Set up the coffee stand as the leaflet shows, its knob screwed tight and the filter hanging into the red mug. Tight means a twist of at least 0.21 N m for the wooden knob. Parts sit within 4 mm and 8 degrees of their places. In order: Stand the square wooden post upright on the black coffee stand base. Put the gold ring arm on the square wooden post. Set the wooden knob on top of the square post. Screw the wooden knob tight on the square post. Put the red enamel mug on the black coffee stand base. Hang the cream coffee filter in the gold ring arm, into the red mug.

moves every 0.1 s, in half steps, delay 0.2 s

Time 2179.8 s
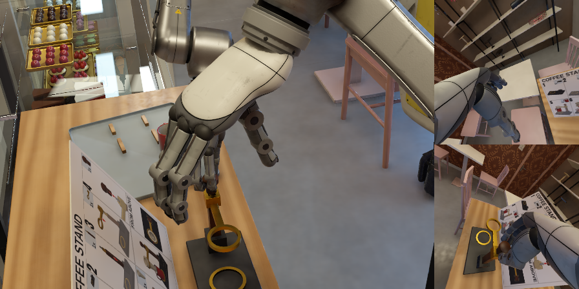C536 R483680471500600500473500404030t515527634i526573636m506573635r489544566e485583568 L491603374500600500583500556104t509510633i525388635m507387635r489387631e575600347

Rr500500503
hold
hold
hold
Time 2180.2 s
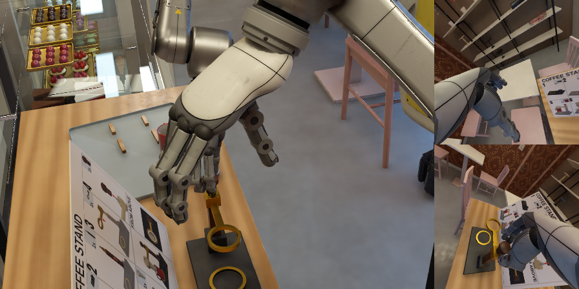C536 R483680471500600500473500404036t514525634i526576636m507576635r489544571e485583568 L491603375500600500583500556104t509510633i525388635m507387635r489387631e575600347

Rt500503500i499496500m500497500
Rt501504500i499494500m500495500
Rt501504500i500494500
Rt501503500i500495500m500495500
Rt500503500
Rt500499500i500499500m499500500
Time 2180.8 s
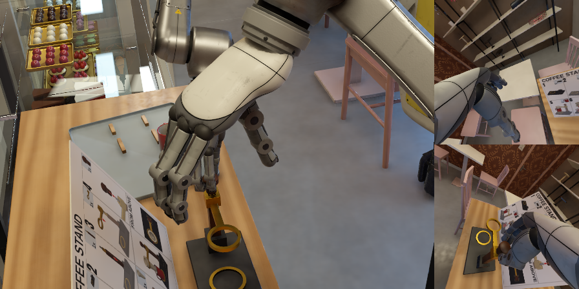C536 R483680471500600500473500404027t515528634i526571636m507572635r489544571e485583568 L491603374500600500583500556104t509510633i525388635m507387635r489387631e575600347

Rt500508498i499495498m500497498r500500499
Rt501517495i499491497m500493497r500500497
Rt502523493i498488496m500490496
Rt502522493r500500497
Rt502522493i498488496m499490496r500500497
Rt502521493r500500497
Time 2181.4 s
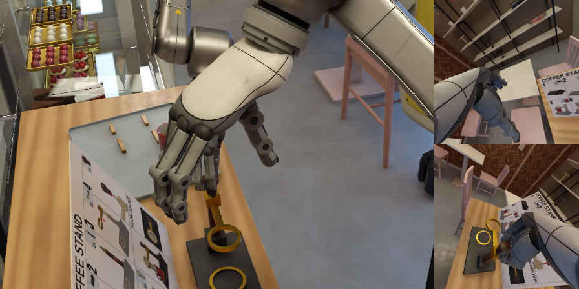C536 R483680471500600500473500404022t515531633i525568635m507569634r489544568e485583568 L491603375500600500583500556104t509510633i525388635m507387635r489387631e575600347

Rt501521494r500500497
Rt501520494i498489497m500491497r500501497
Rt501519495r500501497
Rt500509498i499495499m500496499r500500499
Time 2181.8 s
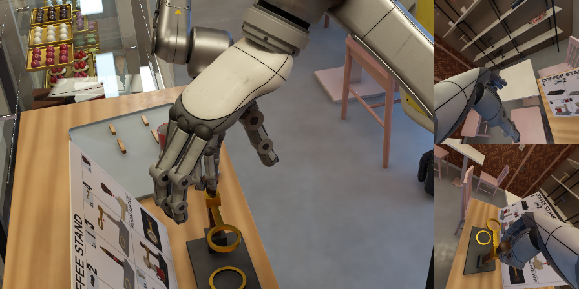C536 R483680471500600500473500404022t515531633i526568635m506569634r489544564e485583568 L491603374500600500583500556104t509510633i525388635m507387635r489387631e575600347

Rt500500499i500500499m499500500r500499502
Rt500500499i500501500
Rt500500499m500501500
Rt500500501i500501500
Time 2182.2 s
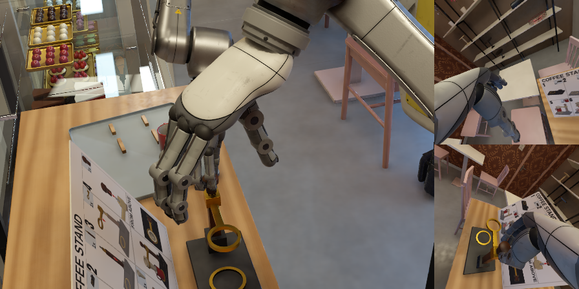C536 R483680471500600500473500404025t515529633i526569635m506570635r489544564e485583568 L491603374500600500583500556104t509510633i525388635m507387635r489387631e575600347

Rt500499500m501502499
Rt499496500i500505499m500505499
Rt499496500i500506500m500506500r500500503
Rr500500505
Rr500500505
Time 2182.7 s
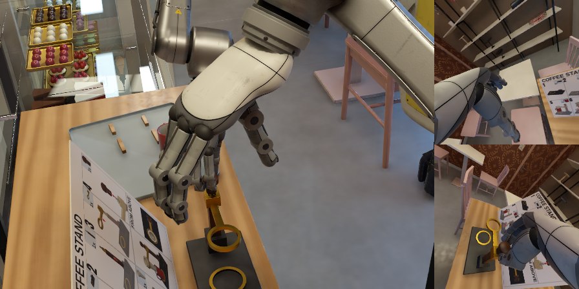C536 R483680471500600500473500404033t515526633i526574635m506575634r489544566e485583568 L491603374500600500583500556104t509510633i525388635m507387635r489387631e575600347

hold
Rr500500502
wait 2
Rt500503500i500497500m500498500
Rt501504500i500496500m500496500
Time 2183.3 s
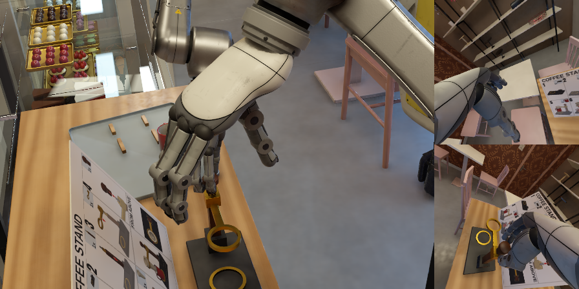C536 R483680471500600500473500404036t514524634i526576635m506577635r489543571e485583568 L491603374500600500583500556104t509510633i525388635m507387635r489387631e575600347

Rt501504500i500495500
Rt501503500i500495500m500496500
Rt500503500m500496500
Rt500503500
Rt500499500m500501500
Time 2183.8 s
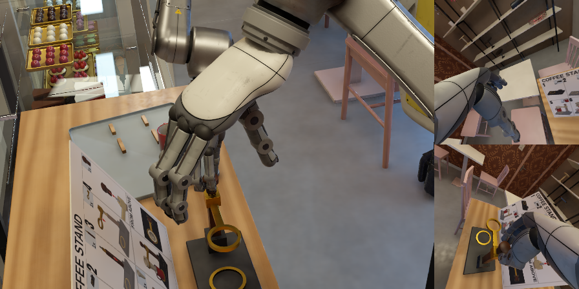C536 R483680471500600500473500404027t515528634i526571635m506573635r489543571e485583568 L491603374500600500583500556104t509510633i525388635m507387635r489387631e575600347

Rt500508498i499495499m500498499r500500499
Rt501517495i499491497m500493497r500500497
Rt502520494i499490497m500492497
Rt501514496i499493498m500495498r500500497
Rt501515496i498492498m500494498r500500497
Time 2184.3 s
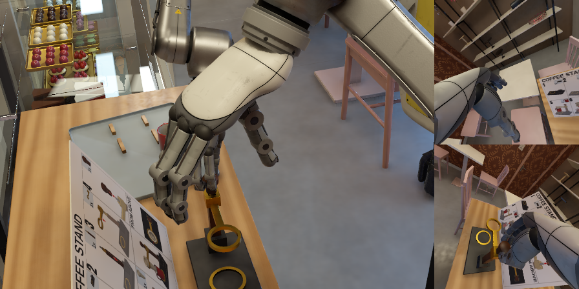C536 R483680471500600500473500404022t515531633i526568635m507569634r489544569e485583568 L491603375500600500583500556104t509510633i525388635m507387635r489387631e575600347

Rt501515496r500500497
Rt501516496i499491497r500500497
Rt501516496r500501497
Rt500508498i499495499m500497499r500500499
Rt500500499i499500500m499500500r500500502
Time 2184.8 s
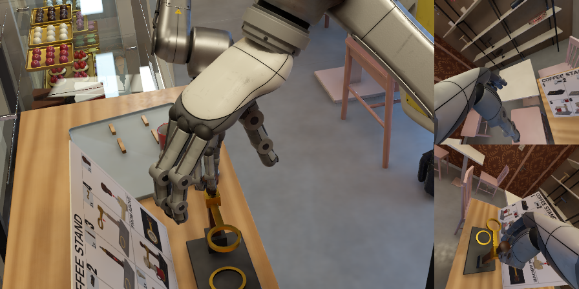C536 R483680471500600500473500404022t515531634i525569635m507569634r489544565e485583568 L491603375500600500583500556104t509510633i525388635m507387635r489387631e575600347

Rt500499500i499501500m500501500
Ri500501500
Rt500499500i500501500m501501500
Ri500501500m500502500
Rt499496500i500504500m500505500
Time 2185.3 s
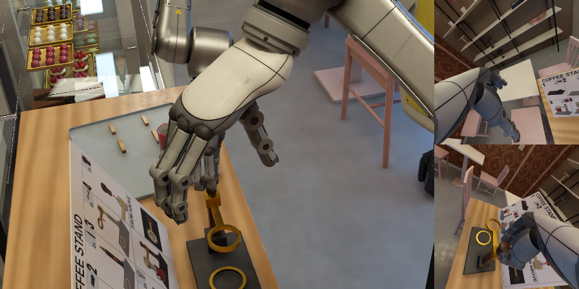C536 R483680471500600500473500404027t515528634i525571635m507571634r489544566e485583568 L491603374500600500583500556104t509510633i525388635m507387635r489387631e575600347

Rt500497500m500504500
Ri500505500r500500501
Rr500500503
Rm500501501r500500504
hold
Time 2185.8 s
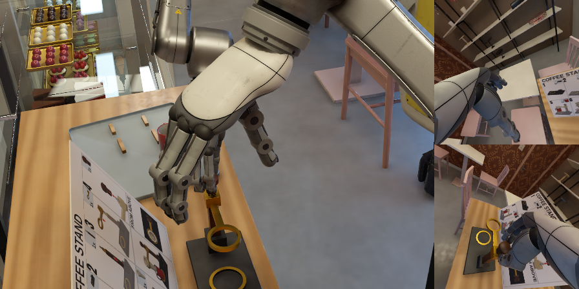C536 R483680471500600500473500404034t515526634i525575635m507575635r489544567e485583568 L491603374500600500583500556104t509510633i525388635m507387635r489387631e575600347

Rr500500502
Rt500499501
Rt500502501i500497500m500496500r500500501
Rt501504501i500495500m500495500
Rt501505500i500495500m500495500
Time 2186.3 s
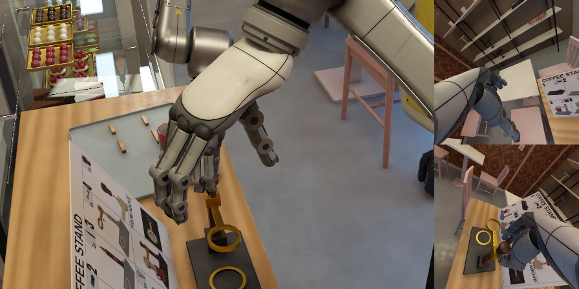C536 R483680471500600500473500404035t514525634i525576635m507576636r489544571e485583568 L491603374500600500583500556104t509510633i525388635m507387635r489387631e575600347

Rt501506500i500495500m500495500
Rt501506498i500498499m500497499
Rt501515496i499494498m500494497r500500497
Rt502522493i499491497m500490496
Rt502522493m500490496r500500497
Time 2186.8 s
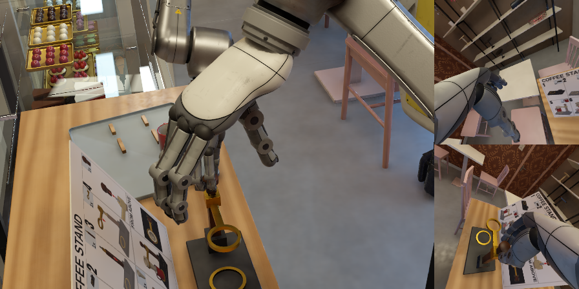C536 R483680471500600500473500404024t515530634i525570635m507570635r489544571e485583568 L491603375500600500583500556104t509510633i525388635m507387635r489387631e575600347

Rt502522493i499490497m499489496r500500497
Rt502522493r500500497
Rt502521493r500500497
Rt501520494i498491498r500501497
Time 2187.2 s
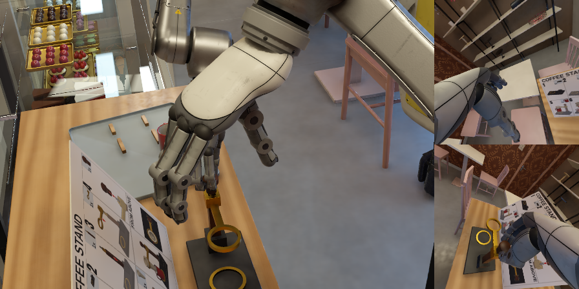C536 R483680471500600500473500404022t516532634i526569635m507570635r489544567e485583568 L491603375500600500583500556104t509510633i525388635m507387635r489387631e575600347

Rt501519494i498492498m500491497r500501497
Rt501510498i499496499m500495499r500500499
Rt500501500i501500500m500500499r500499502
Rt500499500m500501500
